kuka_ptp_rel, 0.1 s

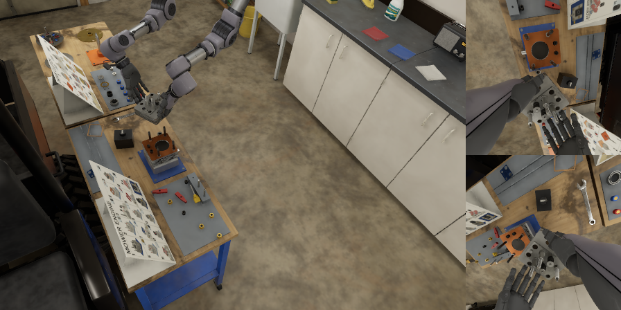R joints 24 -10 69 30 -92 97, 529 -21 300, -1 97 -23, -4 -23 -97, 29, tips 55 104 75, 30 143 97, 5 154 102, -20 144 97, -44 122 85. L joints 25 -10 68 31 -92 96, 529 22 299, -2 -97 -23, 4 -23 97, 29, tips 55 -104 75, 30 -143 96, 5 -153 102, -20 -144 99, -44 -122 86. Torso joints 802. Base. Camera 1295 782 1256, -56 -26 -78, -51 85 9

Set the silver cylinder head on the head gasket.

R: PTP_REL {A1 -0.01, A2 -0.12, A3 -0.06, A4 -0.05, A5 0.08, A6 0.00}
R: GRIP(14.7)
L: PTP_REL {A1 -0.04, A2 0.11, A3 0.11, A4 0.04, A5 -0.09, A6 0.00}
L: GRIP(15.0)
L: SET_index({index_x 0.1, index_y 0.8, index_z 1.2})
L: SET_ring({ring_x 0.0, ring_y -0.4, ring_z -1.0})
SET_base({forward 6.3, left 30.3, turn_left -2.34})
